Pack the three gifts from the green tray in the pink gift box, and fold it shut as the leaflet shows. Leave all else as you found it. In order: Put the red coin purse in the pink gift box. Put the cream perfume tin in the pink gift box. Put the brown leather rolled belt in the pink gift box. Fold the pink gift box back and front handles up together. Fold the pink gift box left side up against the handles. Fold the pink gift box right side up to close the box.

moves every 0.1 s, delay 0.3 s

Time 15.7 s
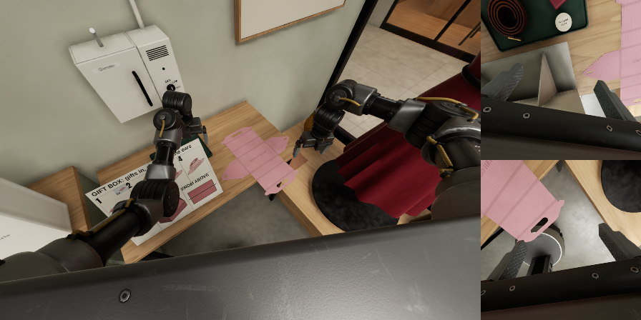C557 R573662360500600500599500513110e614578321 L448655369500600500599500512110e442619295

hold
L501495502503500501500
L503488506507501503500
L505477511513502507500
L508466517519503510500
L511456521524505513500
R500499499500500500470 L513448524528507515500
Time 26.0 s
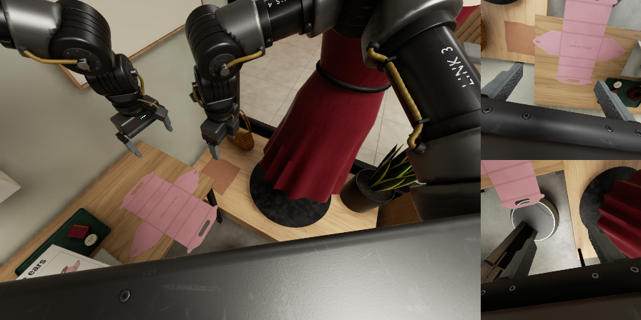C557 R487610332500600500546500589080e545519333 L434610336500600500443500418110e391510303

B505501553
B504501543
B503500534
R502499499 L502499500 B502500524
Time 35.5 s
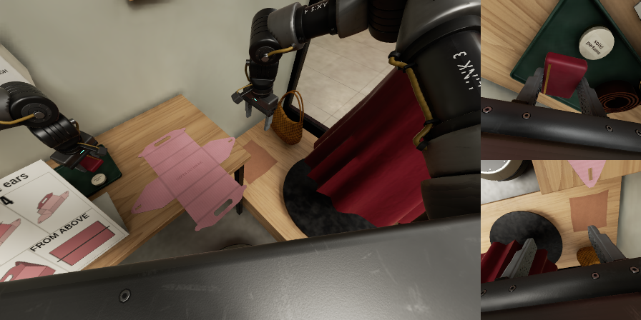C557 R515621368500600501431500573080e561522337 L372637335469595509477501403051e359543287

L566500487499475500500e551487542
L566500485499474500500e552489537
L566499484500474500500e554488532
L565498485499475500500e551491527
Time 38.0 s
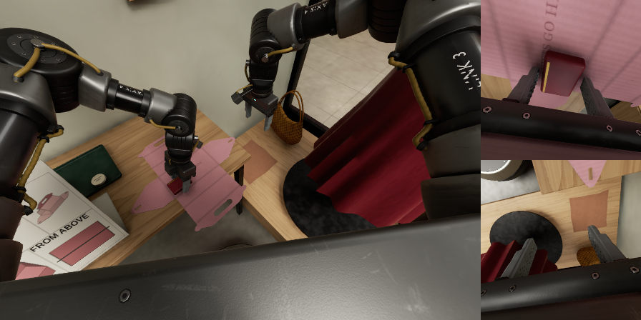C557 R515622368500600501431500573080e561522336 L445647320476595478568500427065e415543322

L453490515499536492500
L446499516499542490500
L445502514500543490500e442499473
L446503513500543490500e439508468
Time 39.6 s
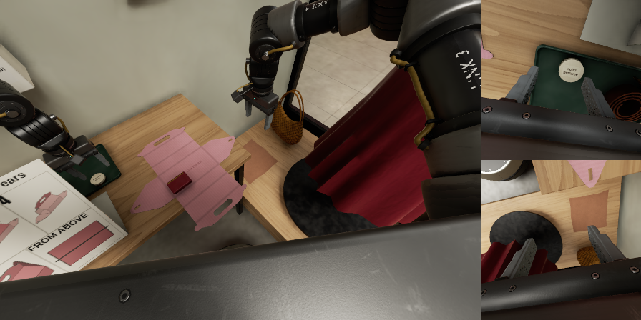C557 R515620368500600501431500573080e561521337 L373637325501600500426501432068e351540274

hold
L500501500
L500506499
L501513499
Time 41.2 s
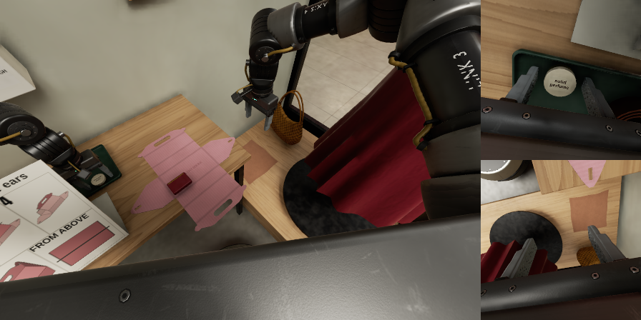C557 R515621368500600501431500573080e561522336 L371650323500600500426500433068e351548275

hold
hold
L500500500500500500492
hold
hold
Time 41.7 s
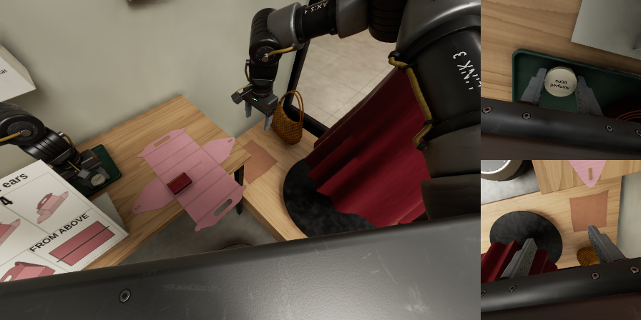C557 R515621368500600501431500573080e561522336 L371650323500600500426500432044e351548275

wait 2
L500490499
L501480500
L509470507
L519469515
L533478524
L545492528e525493538
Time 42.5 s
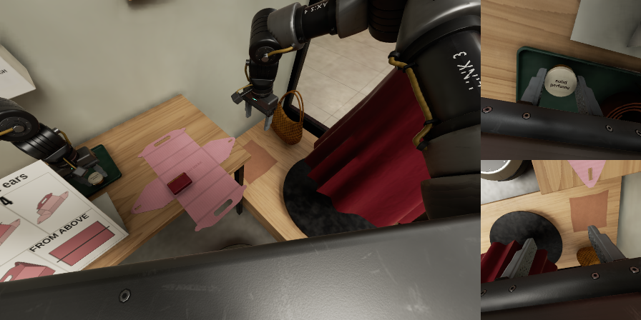C557 R515621368500600501431500573080e561522337 L374641325501600501426501432044e351545275

L553500521
L557500511
L559500500
L561501495e528500529
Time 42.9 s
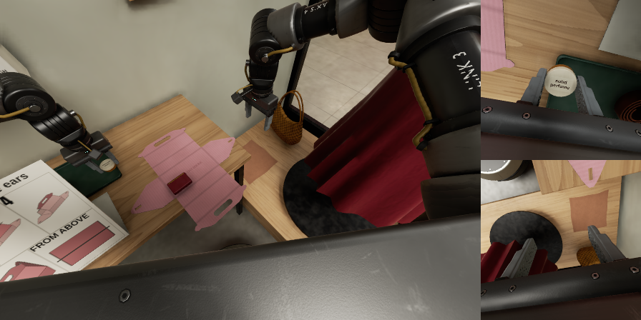C557 R515622368500600501431500573080e561522336 L390638333500600500426500432044e360542288

L562502492500499500500
L559502492
L554504491
L547507492
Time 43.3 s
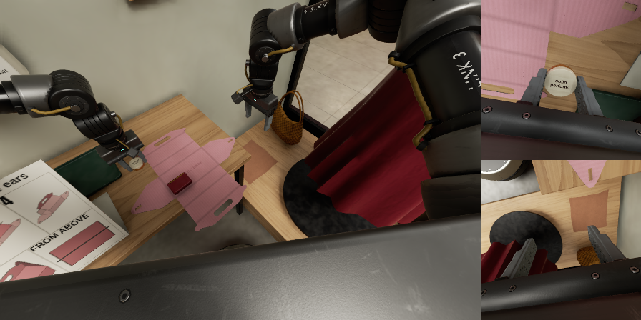C557 R515621368500600501431500573080e561522336 L418638332500600500427500432044e371542300

L531516495
L516523498
L505526499
L501521500500500500514e504512503
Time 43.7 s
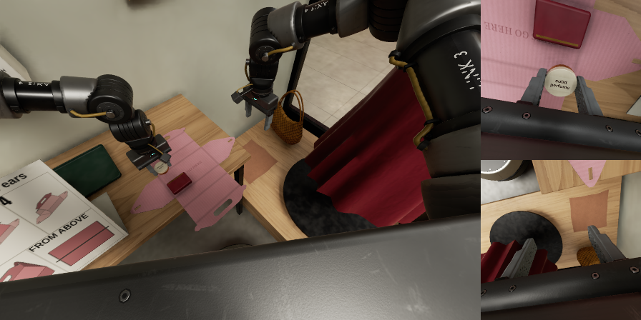C557 R515621368500600501431500573080e560522336 L434643329500600500427500432044e383545310

L499513500
L500504500
hold
hold
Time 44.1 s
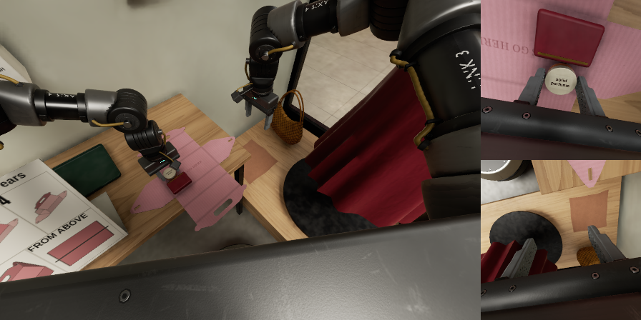C557 R515619368500600501431500573080e561521336 L435648329500600499427499432058e386549311

hold
L499491500
L498480501501500500540
L491468503501500500540
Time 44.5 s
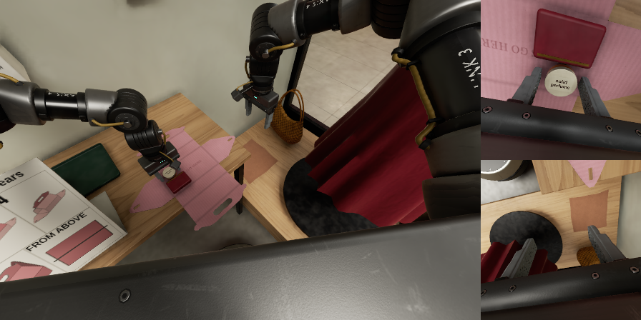C557 R515619368500600501431500573080e561521336 L435648329500600500427499432058e386549311

L481464504502500501540
L463474507503500503540
L449491510505500505540
L441501511505500506540e471496476
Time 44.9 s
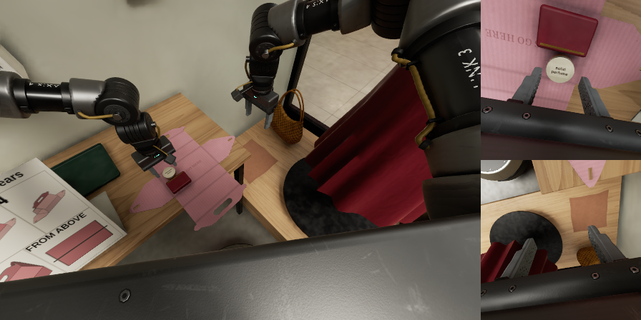C557 R515619368500600501431500573080e561521336 L431637330499600502427500432058e381541308

L439503511506500506530
L439502512506500506500
L439501511506501506500
L438500509506501506500e475500472
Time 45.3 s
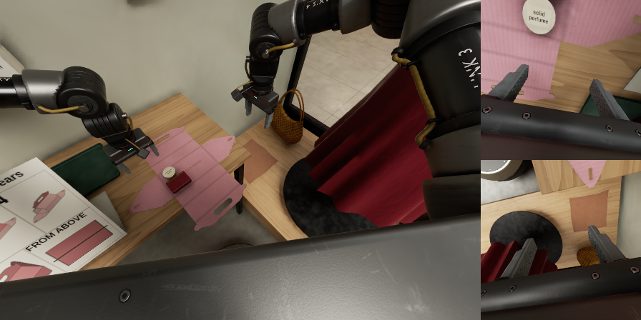C557 R515619368500600501431500573080e561520336 L408635335492599509427500432109e370539298

L436500506506500505500
L442499500505500504500
L447500493504500504500
L454500486503500503500
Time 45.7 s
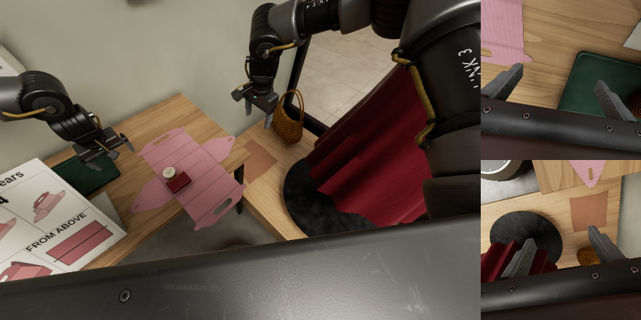C557 R515620368500600500431500573080e561521336 L379636339484597518426500432110e358540286

L458501480502500502500
L462501475
L464502471501500501500
L465502467
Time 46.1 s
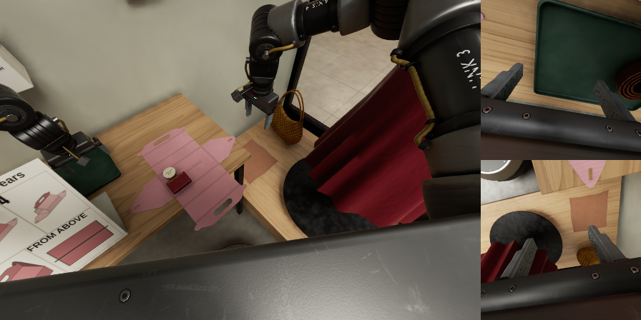C557 R515620368500600501431500573080e561521336 L362636334481596521426500433110e349543271

L465502466
L466501467
L468500469
L474500475
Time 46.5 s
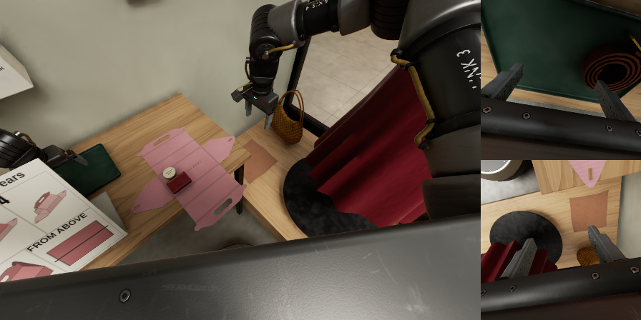C557 R515620368500600501431500573080e561521336 L347637321480596522426500433110e342546254

L482501483
L491501492
hold
hold
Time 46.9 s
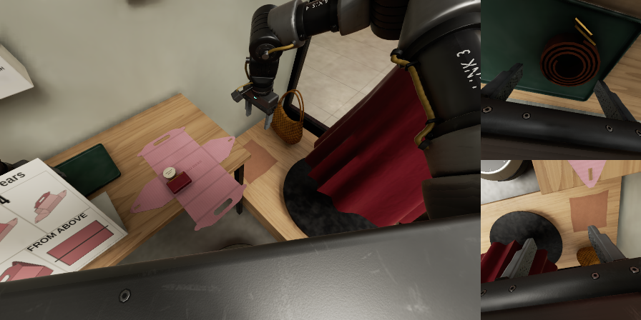C557 R515620368500600501431500573080e561521336 L336637311480596522426500433110e340549240

hold
L501508499
L502517498
L502520498
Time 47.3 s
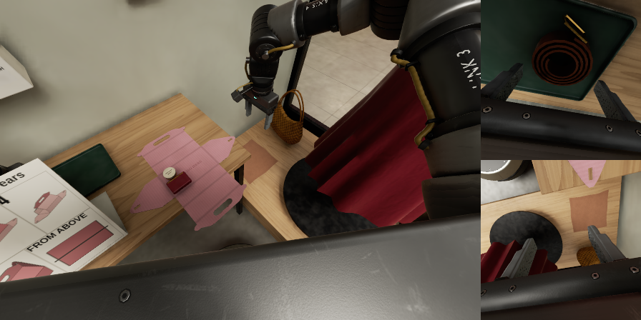C557 R515620368500600501431500573080e561521336 L335638310480596522426500433110e340549239

L502518499
L501511499
hold
hold
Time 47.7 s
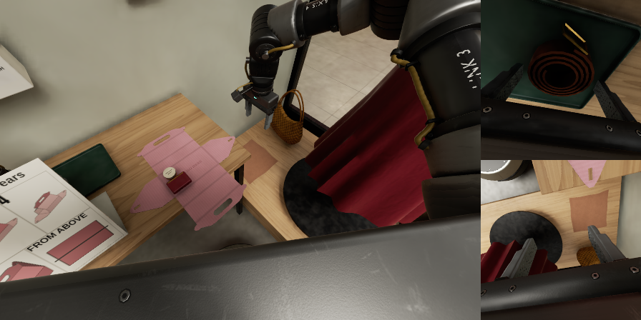C557 R515620368500600501431500573080e561521336 L336645309480596522426500433110e340550241

L500499500500500500474
hold
hold
hold
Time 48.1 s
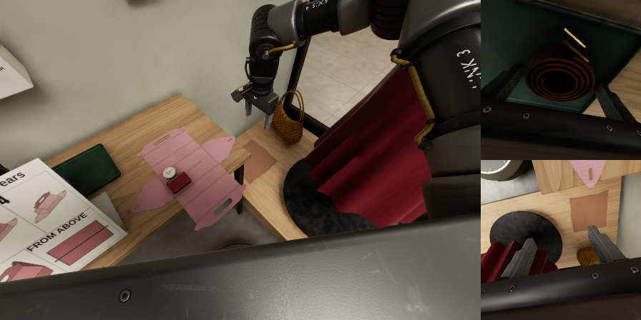C557 R515620368500600501431500573080e561521336 L336646309480596522426500433110e340551241

hold
hold
hold
L501500500500500500490
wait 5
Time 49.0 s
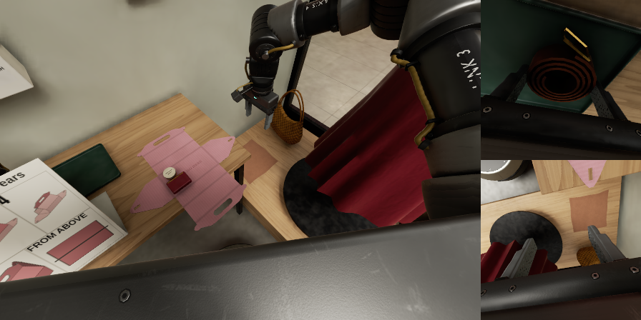C557 R515620368500600501431500573080e561521336 L336646309480596522426500433092e340551241

L501489501
L504480504
L517477517
L532482530
L541488541
L543494544
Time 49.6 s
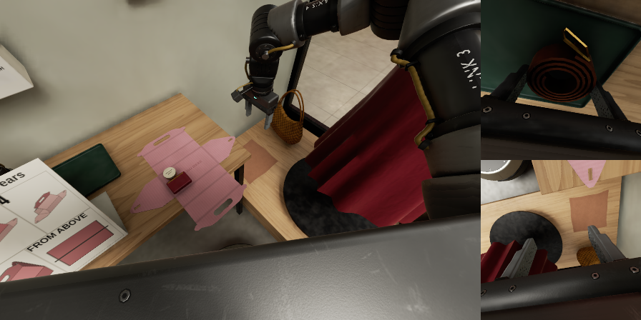C557 R515620368500600501431500573080e561521336 L339640312480596522426500433092e340549242

L545498543500499500500
L547499540500498500500
L551498534500494500500e528493556
L555497527500489500500
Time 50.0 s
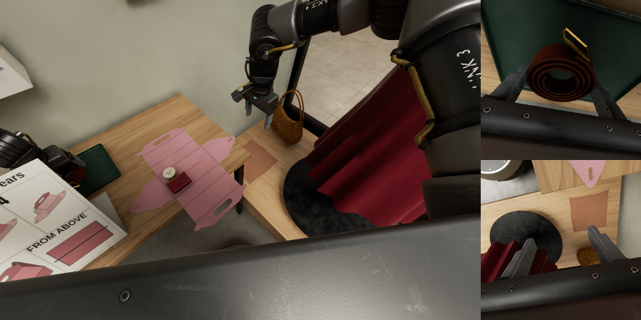C557 R515620368500600501431500573080e561521336 L359637331480596521427500432092e346546264

L561497519500483500500
L565498512500478500500e545490556
L565500504500475500500e555482556
L565498499500472500500e559481551
